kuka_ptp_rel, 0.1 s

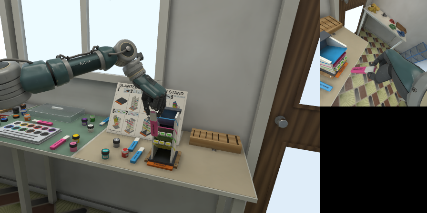R joints 95 111 -78 73 58 -78 53, 219 -810 291, 11 0 -99, -1 -100 -1, 11, tips 17 28 125, 16 63 126, 7 45 62, -10 43 56, -22 42 51. Torso joints 710. Base. Camera -439 -967 542, 93 19 -32, 23 -97 8

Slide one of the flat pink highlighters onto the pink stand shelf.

PTP_REL {A1 -0.02, A2 -0.12, A3 0.04, A4 -0.12, A5 -0.02, A6 -0.01, A7 -0.01}
GRIP(0.0)
